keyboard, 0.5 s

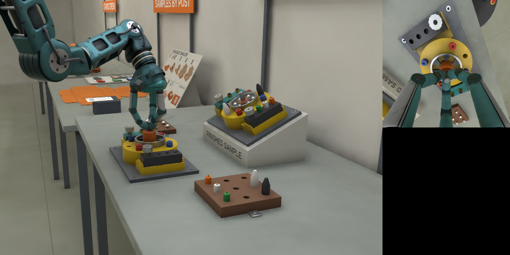R -112 293 1094, 0 100 0, -78 0 63, 6, tips 0 -10 152, 10 6 152, -11 6 152. Base. Camera 400, 0 27 96, 100 0 0

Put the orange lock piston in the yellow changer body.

> f10 z19 middle 1 0 0
